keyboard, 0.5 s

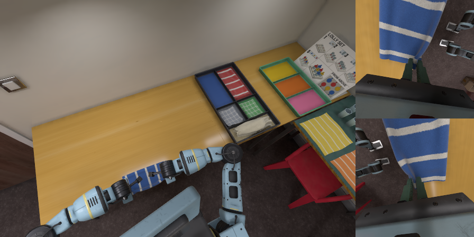R -16 1093 204, -3 100 7, -40 -7 91, 11. L -224 1091 111, -3 100 6, 41 7 -91, 12. Base. Camera 1943, 4 89 46, 100 -4 0

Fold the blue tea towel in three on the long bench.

R> d1 s1 x8 L> f1 x4
